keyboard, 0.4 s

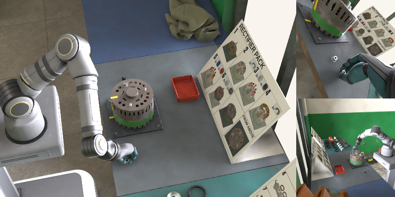R -100 1264 794, 0 100 0, 85 0 52, 4, tips 13 32 104, 20 48 105, 5 49 105. Base. Camera 1279, -2 76 65, 100 2 0

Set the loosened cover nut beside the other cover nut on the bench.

> f3 x4
